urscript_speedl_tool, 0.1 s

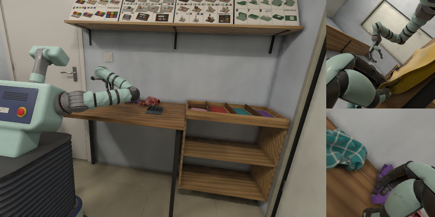R -404 221 1246, 4 97 25, 15 -25 96, 33, tips 13 16 105, 18 62 105, 3 62 105. L -838 349 1270, 74 65 -17, -64 76 14, 0, tips 13 -35 103, 17 -48 105, 4 -47 104. Base. Camera 1158, 2 27 96, 100 -6 0

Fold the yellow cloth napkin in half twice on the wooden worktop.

speedl(in_tool([0.000, 0.000, 0.000, 0.00, 0.00, 0.00]), a=5) # right
rq_move(151) # right
set_thumb([0.000, 0.000, 0.000]) # right
set_index([0.000, 0.000, 0.000]) # right
set_middle([0.000, 0.000, 0.000]) # right
speedl(in_tool([-0.003, -0.033, -0.016, -0.19, -0.05, 0.05]), a=5) # left
rq_move(255) # left
set_thumb([0.000, 0.000, 0.000]) # left
set_index([0.001, 0.015, -0.005]) # left
set_middle([0.000, 0.000, 0.000]) # left
set_base([0.000, 0.000, 0.00])
